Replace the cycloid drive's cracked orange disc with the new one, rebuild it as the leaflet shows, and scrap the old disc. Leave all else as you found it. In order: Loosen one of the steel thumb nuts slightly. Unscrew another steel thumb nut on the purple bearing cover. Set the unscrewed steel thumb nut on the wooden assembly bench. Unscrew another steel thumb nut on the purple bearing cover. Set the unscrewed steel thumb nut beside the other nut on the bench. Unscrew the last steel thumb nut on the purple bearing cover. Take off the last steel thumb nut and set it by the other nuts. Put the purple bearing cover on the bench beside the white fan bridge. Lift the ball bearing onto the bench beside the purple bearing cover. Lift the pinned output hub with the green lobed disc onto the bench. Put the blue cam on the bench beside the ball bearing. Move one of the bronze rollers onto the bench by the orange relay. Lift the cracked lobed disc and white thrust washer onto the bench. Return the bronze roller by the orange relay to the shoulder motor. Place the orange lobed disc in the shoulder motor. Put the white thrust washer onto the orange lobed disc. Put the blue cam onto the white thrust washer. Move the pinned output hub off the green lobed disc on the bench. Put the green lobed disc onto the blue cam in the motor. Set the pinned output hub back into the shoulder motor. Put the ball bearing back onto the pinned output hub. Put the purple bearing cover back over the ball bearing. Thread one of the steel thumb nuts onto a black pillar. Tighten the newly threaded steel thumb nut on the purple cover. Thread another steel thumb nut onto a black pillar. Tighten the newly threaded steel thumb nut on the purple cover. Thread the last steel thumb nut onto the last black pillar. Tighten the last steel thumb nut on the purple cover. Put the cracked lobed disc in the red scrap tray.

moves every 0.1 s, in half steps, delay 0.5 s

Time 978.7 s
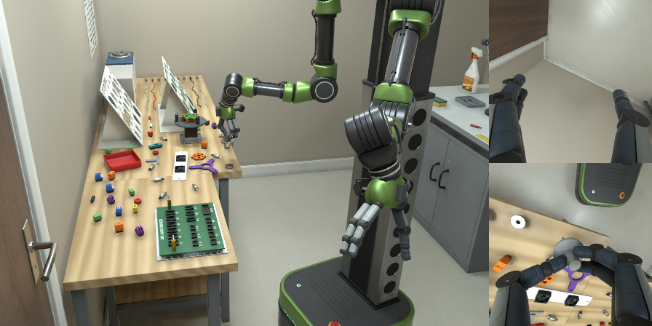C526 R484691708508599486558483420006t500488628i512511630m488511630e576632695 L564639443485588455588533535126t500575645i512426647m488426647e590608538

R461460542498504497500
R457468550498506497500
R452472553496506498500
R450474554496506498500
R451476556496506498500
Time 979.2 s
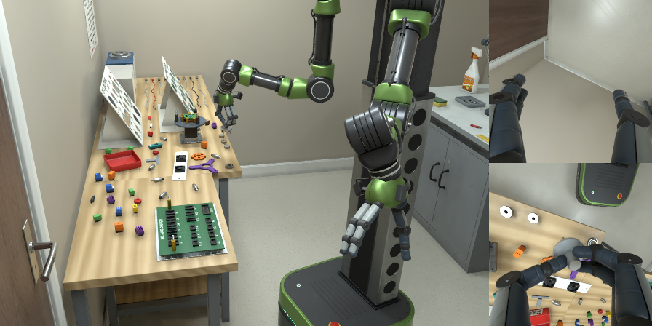C526 R481678712509599485557483420006t500488628i512511630m488511630e572632696 L564639443485588455588533535126t500575645i512426647m488426647e590608538

R453476555498506497500
R453476555498506497500
R454476554498506497500
R454478554496506498500
R453482555497506499500
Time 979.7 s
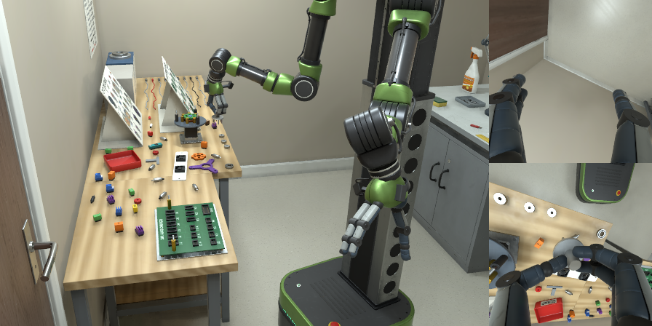C526 R471671722510598482554480418006t500488628i512511630m488511630e557632699 L564639443485588455588533535126t500575645i512426647m488426647e590608538

R451488556
R451492556
R451496556
R453500555
R455502551
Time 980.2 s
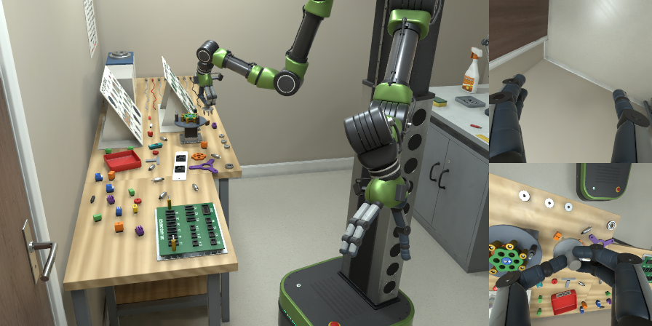C526 R461666734512597479549476416006t500488628i512511630m488511630e542628705 L564639443485588455588533535126t500575645i512426647m488426647e591608538

R458500548
R465502544
R470506538
R479512529
R485518520
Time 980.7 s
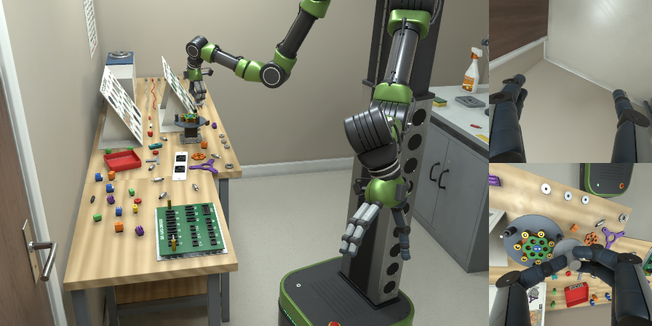C526 R449664746512597478548475416006t500488628i512511630m488511630e530623712 L564638443485588455588533535126t500575645i512426647m488426647e591608538

R492526510
R498528504t500506498m500492495
R500528500
R502524499
R502520499
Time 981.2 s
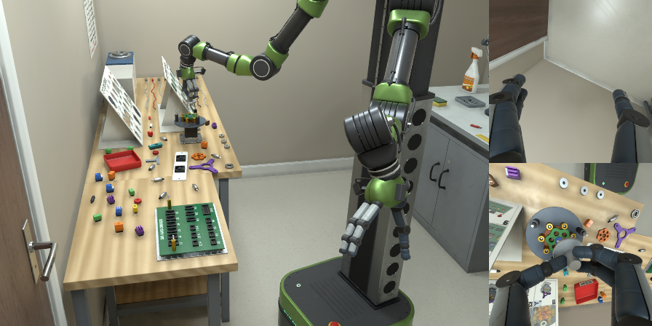C526 R441666756512597478548475416006t500488628i512511630m488511630e521617718 L564638443485588455588533535126t500575645i512426647m488426647e591608538

R503516501
R503512501
R501508502
hold
hold
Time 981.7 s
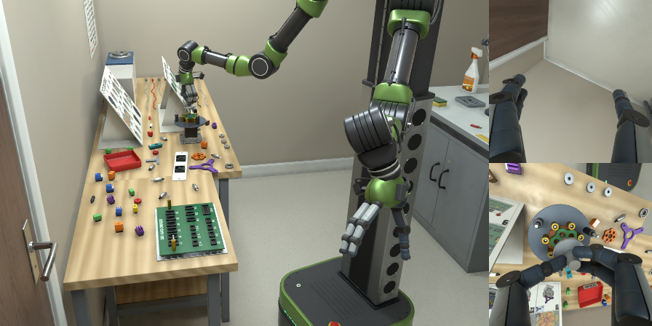C526 R440672757512597478547475415006t500488628i512511630m488511630e520616718 L564638443485588455588533535126t500575645i512426647m488426647e591608538

hold
hold
hold
hold
R503498498
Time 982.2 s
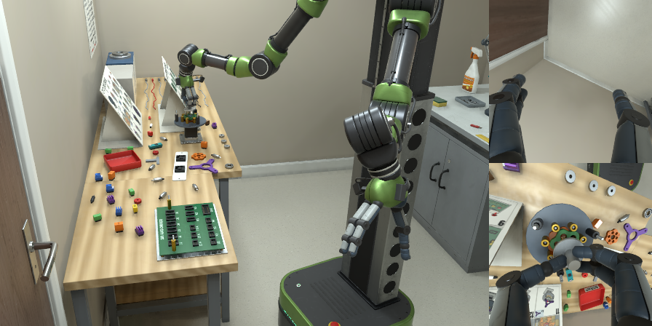C526 R440675757511597479548476415006t500488628i512511630m488511630e520616718 L564638443485588455588533535126t500575645i512426647m488426647e591608538

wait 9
R501498502500498500500
hold
R502500503503496501500
R502500503504496502500
R504500502504496502500
hold
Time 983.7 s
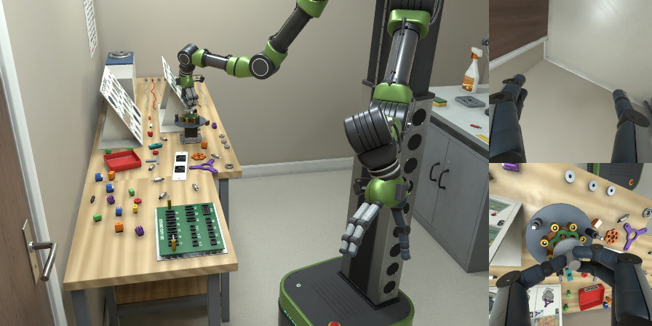C526 R440675757511597479548476415006t500488628i512511630m488511630e521617718 L564638443485588455588533535126t500575645i512426647m488426647e591608538

R503500501501498502500
hold
hold
hold
hold
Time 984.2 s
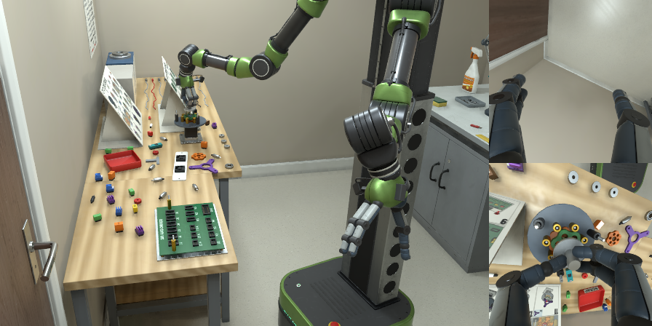C526 R440675757511598481550478416006t500488628i512511630m488511630e521617718 L564638443485588455588533535126t500575645i512426647m488426647e591608538

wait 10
R501504502e496504501 L503504501e499504498
R501514502e496514501 L503514501e499514498
R503520501e497520499 L503520501e499520498
R503516501e497518499 L501516502e499516498
Rt500507498i500493496m500493497
Rt500507497
Ri500492496
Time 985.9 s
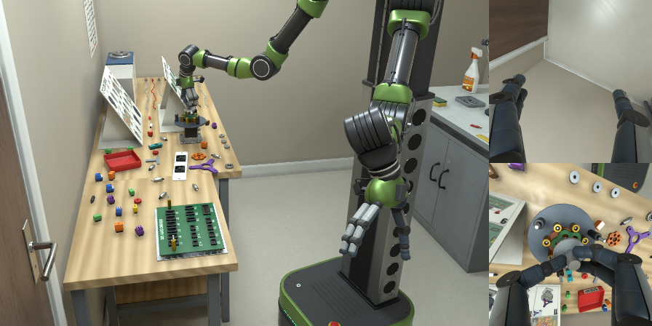C526 R440676757511598481551478417006t500488628i512511630m488511630e522618717 L564639443485588455588533535126t500575645i512426647m488426647e591608538

Rt500507496m500492496
L503500501
hold
R502502499 L503504501
R502508499e497508499 L503508501e499508498
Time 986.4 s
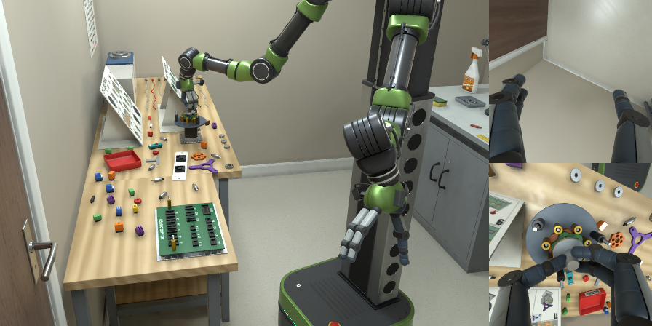C526 R440679757511598481551478417003t500489629i512509630m488509630e522621717 L564642443485588455588533535126t500575645i512426647m488426647e591611538

R503512501e497514499 L503512501e499514498
L503510501
R501502502
hold
hold
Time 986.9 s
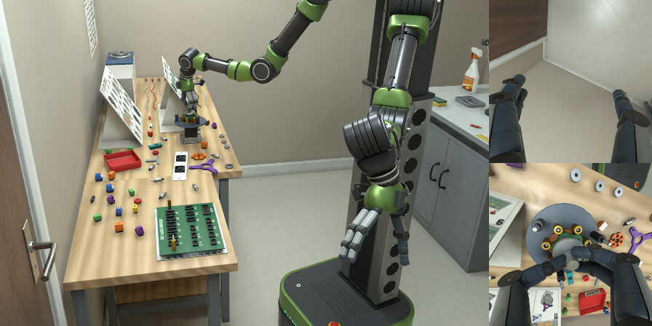C526 R440679757511598481551478417003t500489629i512509630m488509630e522621717 L564642443485588455588533535126t500575645i512426647m488426647e591611538

hold
R503500501 L501500502
R503504501t500508496 L501504502
Re497506499 Le499506498
L503504501
R503502501t500507496i500495499m500495498
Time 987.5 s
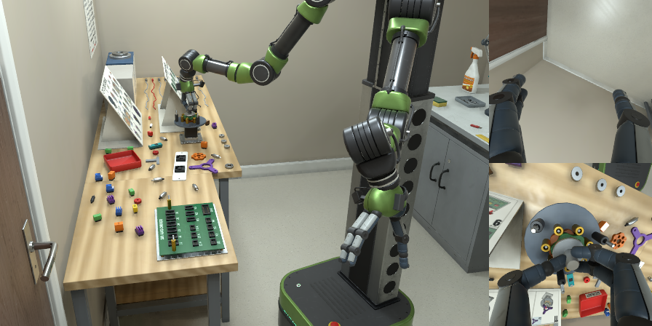C526 R440680757511598481551478417003t500489629i512509630m488509630e522623717 L564644443485588455588533535126t500575645i512426647m488426647e591613538

Rt500506497
Ri500497500m500497500
Rt500504499i500497499m500497500
Ri500497499
R502500499
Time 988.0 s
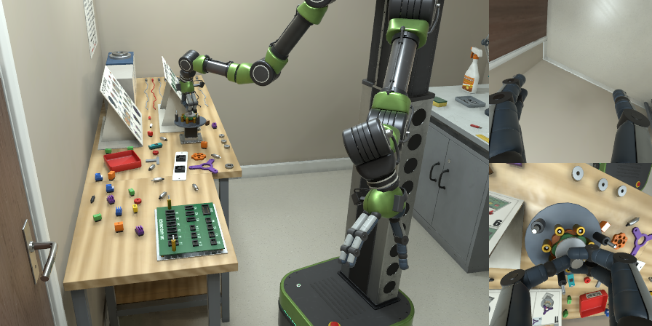C526 R440681758511598481551479417000t500494626i512504627m488504627e522623717 L564645443485588455588533535126t500575645i512426647m488426647e591614538

Rt500496502i500504501m500504501
Rt500486505i500514503m500514503
Rt500480505i500519503m500519503
Ri500518503m500518503
Rt500487503i500518503m500518503
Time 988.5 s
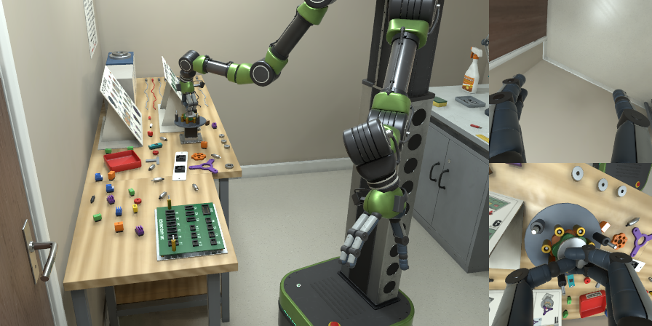C526 R440681758511598481551478417000t500499624i512501627m488500627e521623718 L564645443485588455588533535126t500575645i512426647m488426647e591614538

Rt500488505i500517505m500518504
Rt500492503i500517505m500517504
Rt500499500i500515505m500516505
Rt500502500i500515506m500516506
Rm500516507
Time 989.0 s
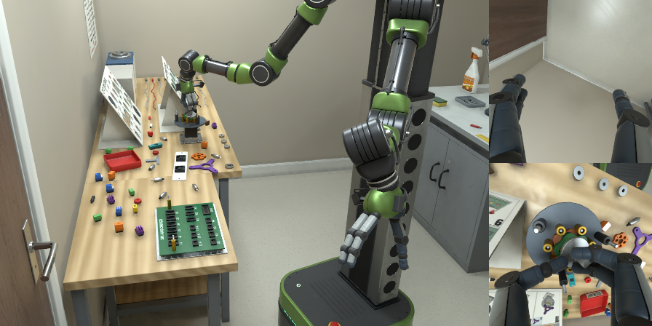C526 R439681758510598482551479416005t500488626i512510627m488509627e521623718 L564644443485588454588533535126t500575645i512426647m488426647e591614538

Ri500515507
Ri500515507m500516507
Ri500515508m500516508
Ri500516508m500517508
Rm500517508
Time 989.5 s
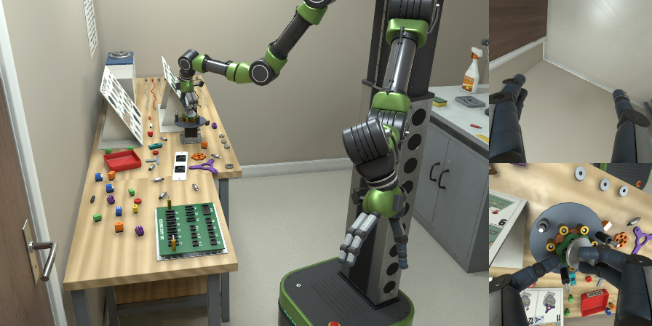C526 R439681759510598481551479417023t500477630i512518627m488518627e521623718 L564644443485588454588533535126t500575645i512426647m488426647e590614538

hold
Ri500516507m500517508
hold
hold
Rm500518507
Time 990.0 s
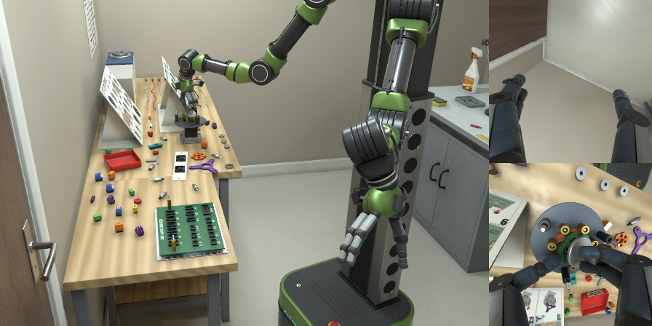C526 R439680759510598481551479417023t500479630i512519629m488519629e521623718 L564644443485588454588533535126t500575645i512426647m488426647e591614538

hold
R511508485i500517506
R509508489
R508506490m500519507
R509504492i500517506
R507504493
R508504494i500515505
R507502495m500516505
R507502495i500513504
R507502495i500511503m500513504
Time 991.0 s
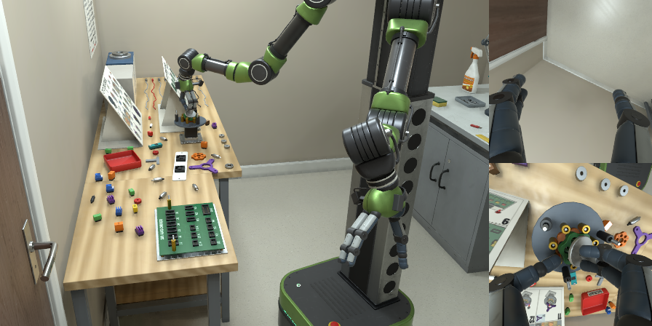C526 R438680760510598481551478417024t500479630i512520631m488520631e520622719 L564644443485588454588533535126t500575645i512426647m488426647e591614538

R507500495i500509502m500511503
R505500497502500499500i500507502m500510503
R504498499i500506501m500509502
Ri500504500m500507501
Ri500503500m500506501
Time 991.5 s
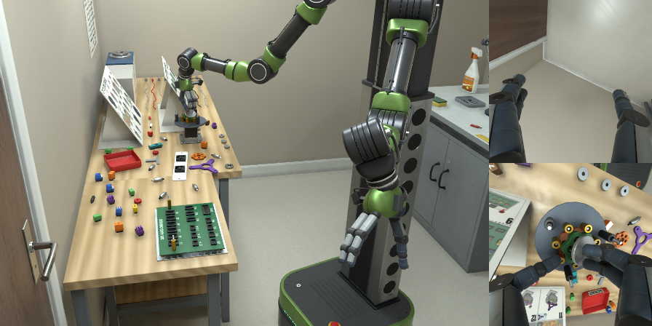C526 R438679761510598481551478417029t500479630i512525634m488524633e519622719 L564644443485588454588533535126t500575645i512426647m488426647e591614538

Ri500501499m500504500
Ri500500499m500503500
Ri500499499m500502500
Ri500498500m500501500
R503498501i500497500m500500499
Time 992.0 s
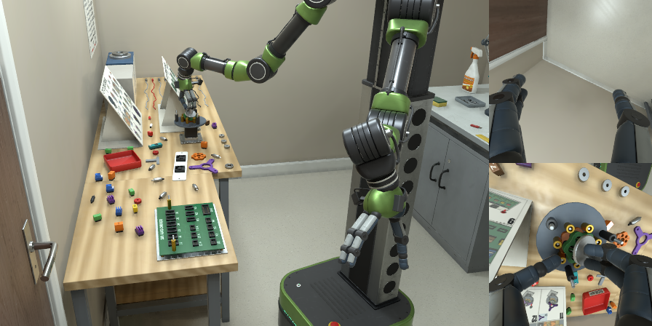C526 R437679761511598481551478417030t500479630i512527634m488526634e519621720 L564644443485588454588533535126t500575645i512426647m488426647e591614538

R501498502i500497499m500499499
R501496504i500497499m500499500
R499496506i500497499m500498500
R498496508m500498500
R497496507m500497499
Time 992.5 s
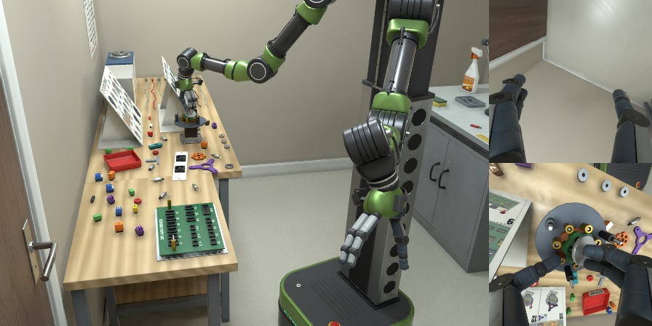C526 R438679761511598481551478417029t500479630i512525632m488525632e519621720 L564645443485588454588533535126t500575645i512426647m488426647e591614538

R499496506
R501496504
R501496504
R499494506
R499496506
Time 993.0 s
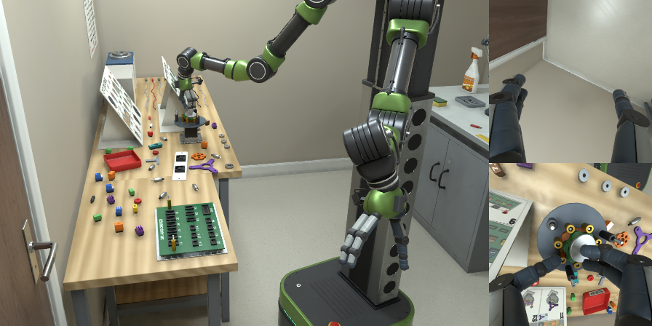C526 R437679762511598481551478417026t500479630i512521631m488523632e518621720 L564645443485588455588533535126t500575645i512426647m488426647e591614538

hold
hold
hold
R501496502
R501494502
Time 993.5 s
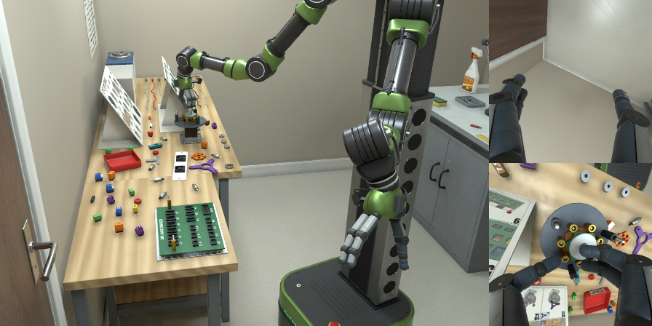C526 R437678763511598482551478417025t500479630i512520631m488521631e517620721 L564645443485588455588533535126t500575645i512426647m488426647e591614538

R501488502
R501484502
R501480502
R503478501
hold
R502492499
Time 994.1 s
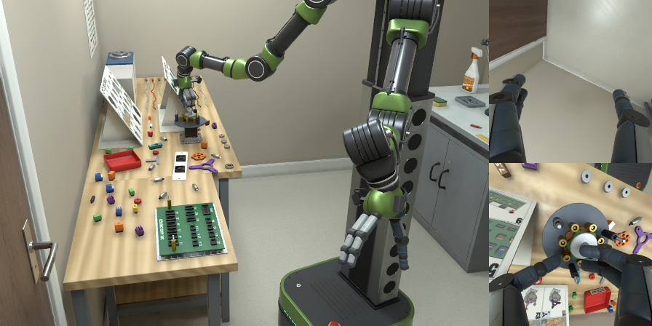C526 R437678763511598482551478417024t500479630i512520631m488521631e517620721 L564645443485588455588533535126t500575645i512426647m488426647e591614538

hold
hold
hold
R506490498504506502500t500496500i500504500m500503500
R508484494508514504500t500490500i500510500m500509500
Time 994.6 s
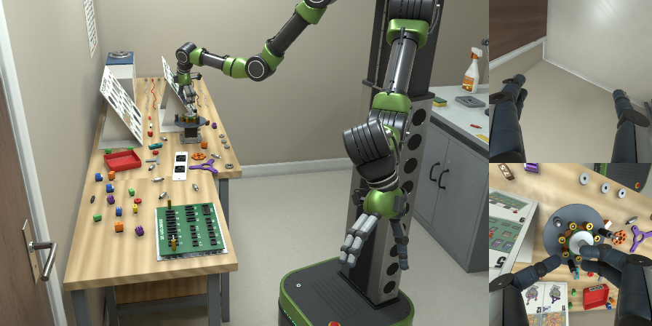C526 R437674763511598482551479416024t500479630i512520631m488521631e517620721 L564645443485588455588533535126t500575645i512426647m488426647e591614538

R511482488511522505500m500509500
R513486484513528505500
R512488482516530506500
R512490482516530506500
R510490483515528504500
R510492483512526504500 L501498502
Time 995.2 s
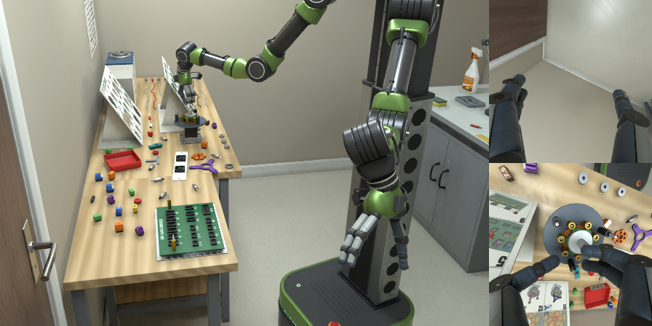C526 R437673763509598483548481414032t500475630i512524631m488524631e518621720 L564645443485588454588533535126t500575645i512426647m488426647e591614538

R508492487509522503500
R508494490508516504500
R507496493507512503500
R507496495506508501500
hold
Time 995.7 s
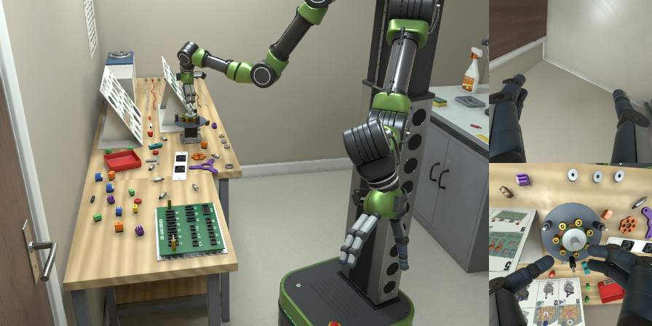C526 R439670759502600493528493404044t500469630i512530631m488530631e522625715 L564645443485588455588533535126t500575645i512426647m488426647e591614538

hold
hold
hold
hold
hold
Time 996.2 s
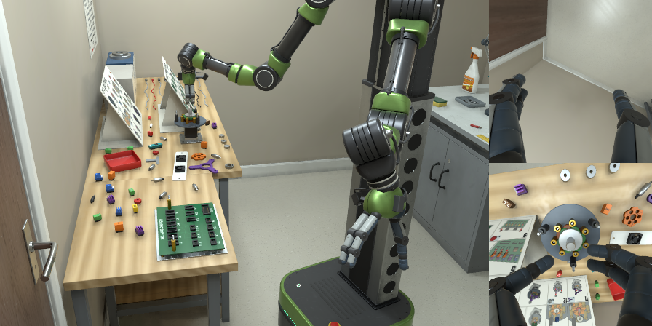C526 R440669757499600500516500401044t500469630i512530631m488530631e524626712 L564645443485588455588533535126t500575645i512426647m488426647e591614538

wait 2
R503498498
R507498493
R513496484
R520496476
R526494467
R530492460
R535494449
R541498440
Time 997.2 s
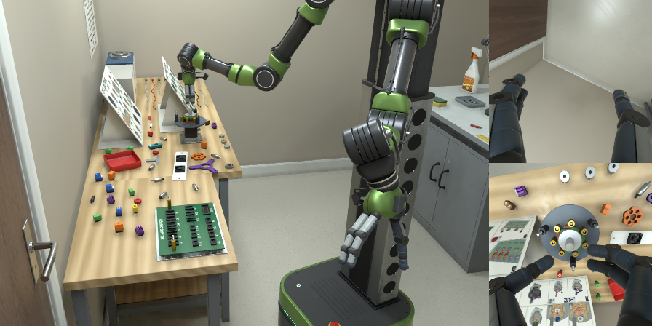C526 R440669756500600500515500401044t500469630i512530631m488530631e524626711 L564645443485588455588533535126t500575645i512426647m488426647e591614538

R547504434
R549508430
R549512427
R549516427
R551518426
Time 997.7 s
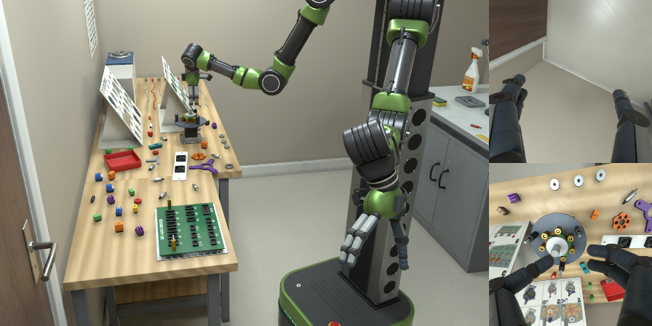C526 R446667748499600501515501401044t500469630i512530631m488530631e530630707 L564645443485588455588533535126t500575645i512426647m488426647e591614538

R552520427
R552522427
R550524431
R547526431
R544530433
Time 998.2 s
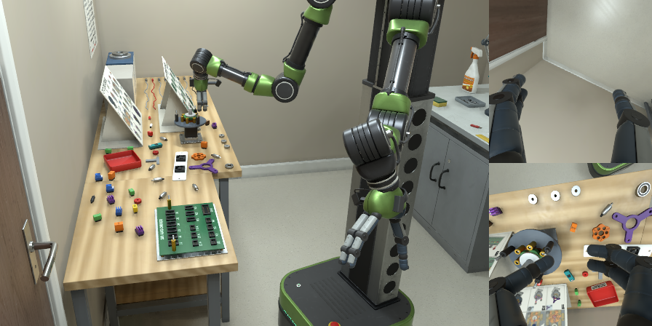C526 R456669732499600501515501401044t500469630i512530631m488530631e542635701 L564645443485588455588533535126t500575645i512426647m488426647e591614538

R542536434
R542542434
R540544435
R540546435
R540544435
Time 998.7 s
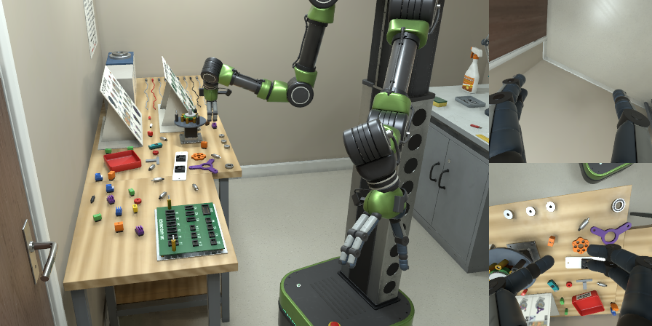C526 R467675716499600501515501401044t500469630i512530631m488530631e555638696 L564645443485588455588533535126t500575645i512426647m488426647e591614538

R540542438
R539542444
R535544452
R527546462
R518546473
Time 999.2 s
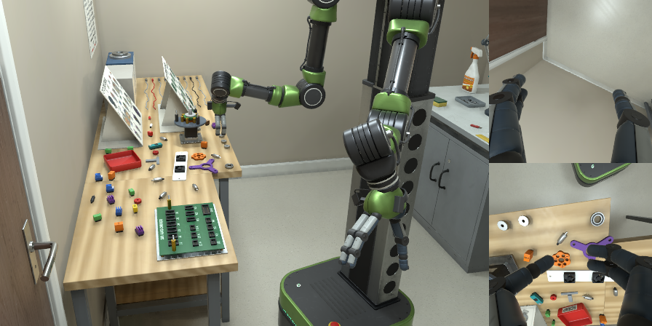C526 R476684700499600501515501401044t500469630i512530631m488530631e564638695 L564645443485588455588533535126t500575645i512426647m488426647e590614538

R511546485
R507546493
R503542498
R503536501
R501528502
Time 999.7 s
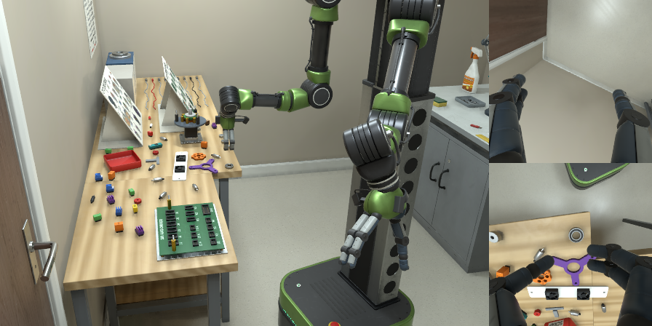C526 R484694688499600501515501401044t500469630i512530631m488530631e569639696 L564645443485588455588533535126t500575645i512426647m488426647e590614538

R501524502
R501518502
R501512502
R501506502
hold
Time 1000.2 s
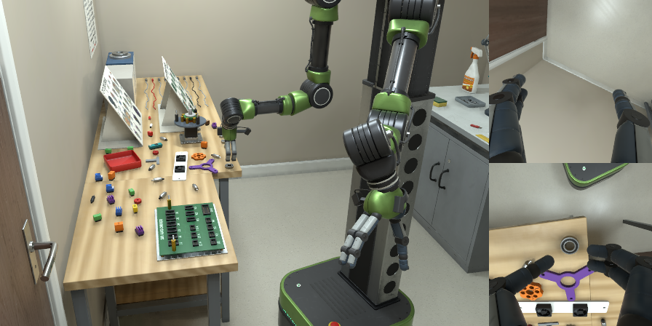C526 R485704685500600501515501401044t500469630i512530631m488530631e569639696 L564645443485588455588533535126t500575645i512426647m488426647e590614538

hold
hold
hold
hold
R501500504
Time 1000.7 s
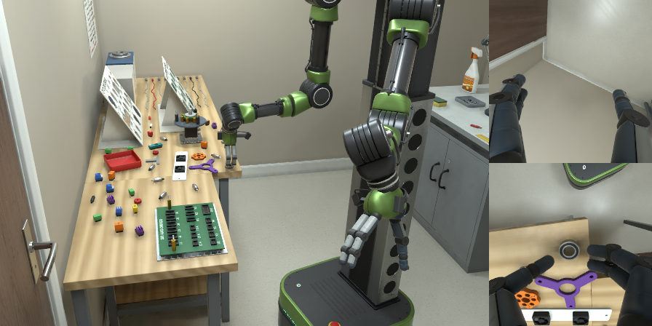C526 R485708685500600500515500401044t500469630i512530631m488530631e569639696 L564645443485588455588533535126t500575645i512426647m488426647e590614538

hold
hold
R499500503
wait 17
R501502502 L502500503
R501512502e499512498 L502508503e499510498
R501524502e499524498 L501522502e499524498
R501530502e500532500 L499528503e499530498
R501522502e500524500 L499520503e499524498
hold
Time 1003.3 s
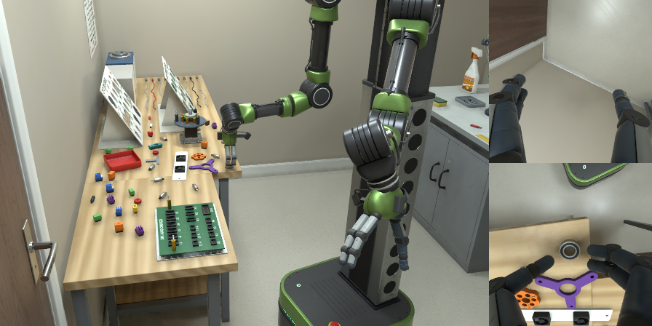C526 R485708685500600500515500401044t500469630i512530631m488530631e569639696 L564645443485588455588533535126t500575645i512426647m488426647e590614538

hold
hold
hold
hold
Rt500506500i500495500m500495500
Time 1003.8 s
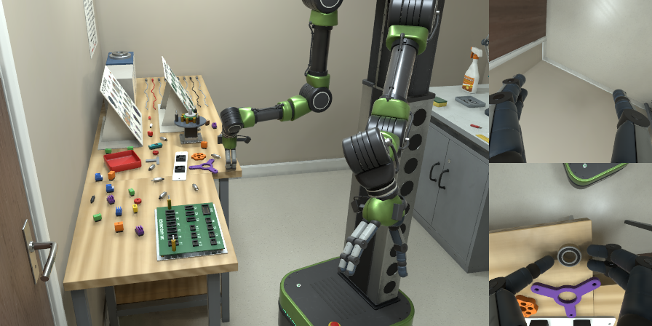C526 R485712685500600500515500401044t500469630i512530631m488530631e569643696 L564649443485588455588533535126t500575645i512426647m488426647e590618538

Rt500513500i500488500m500488500
Rt500513500i500488500m500488500
hold
Rt500502498i500499499m500499499
Rt500503496i500498497m500498497
hold
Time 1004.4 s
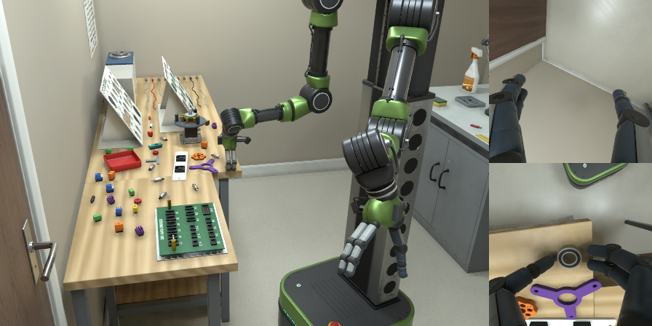C526 R485713685500600500515500401042t500470630i512529631m488529631e569643696 L564650443485588455588533535126t500575645i512426647m488426647e590619538

R499500503t500505498i500495498m500495498
Rt500504500
hold
hold
hold
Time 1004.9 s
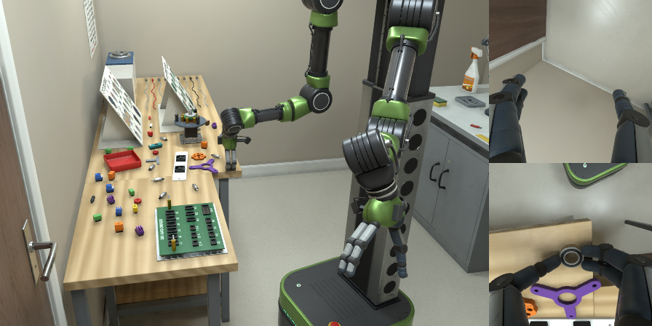C526 R485712685500600500515500401026t500479629i512522631m488522631e569643696 L564650443485588455588533535126t500575645i512426647m488426647e590619538

hold
hold
hold
hold
hold
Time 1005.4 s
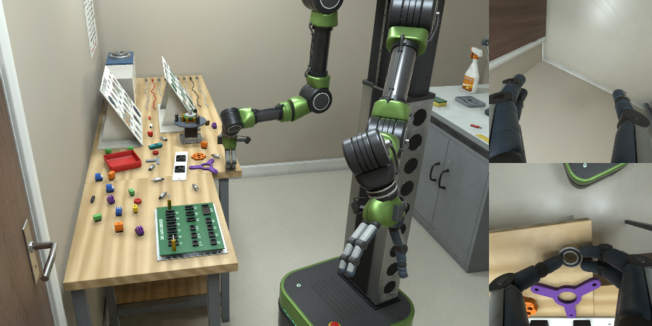C526 R485712685499600501515501401023t500481629i512521630m488520630e569643696 L564650443485588455588533535126t500575645i512426647m488426647e590619538

R501500502
R501498502
R501494502
R501490502t500503498i500498499m500498499
R501484502
R501480502
R501478502
R501476502
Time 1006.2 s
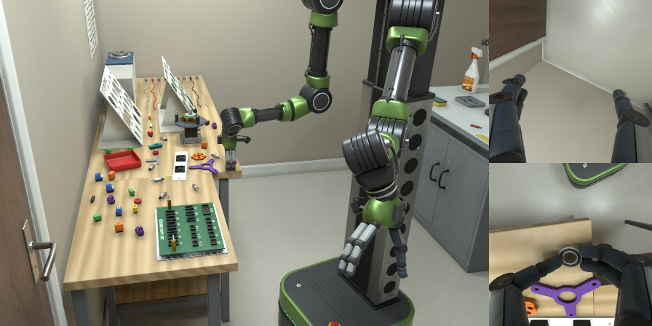C526 R485712685500600501515501401022t500481629i512520630m488520630e569643696 L564650443485588455588533535126t500575645i512426647m488426647e590619538

R501480502
R499484503
R499488503
hold
hold
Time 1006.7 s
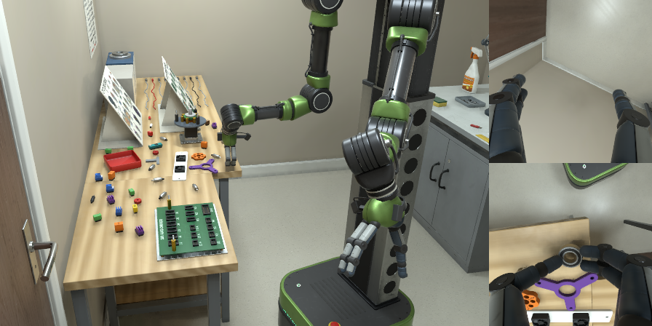C526 R485708685500600500515500401022t500481629i512520630m488520630e569643696 L564649443485588455588533535126t500575645i512426647m488426647e590619538

R501498502
hold
hold
hold
hold
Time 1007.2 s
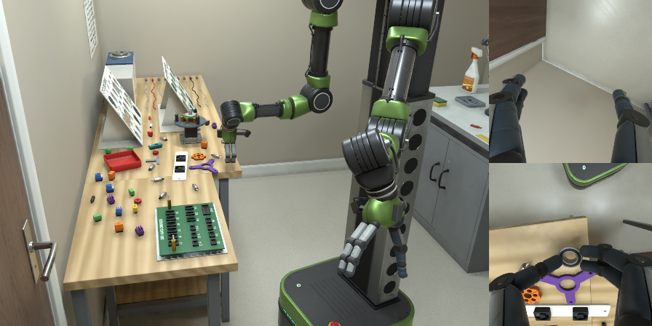C526 R485705685500600500515500401022t500481629i512520630m488520630e569643697 L564650443485588455588533535126t500575645i512426647m488426647e590619538

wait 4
R501496504
R499490506
R498484508
R495478511
R493472515
R490466517
R489458520
R487452524
R483446529
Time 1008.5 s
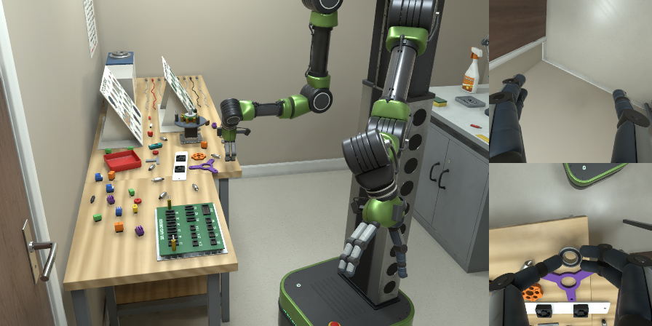C526 R485703686500600500515500401022t500481629i512520630m488520630e569643697 L564650443485588455588533535126t500575645i512426647m488426647e590619538

R480444534
R477446540
R474450547503500501500t500504498i500498500m500498500
R470454555506500501500
R468458559506500501500
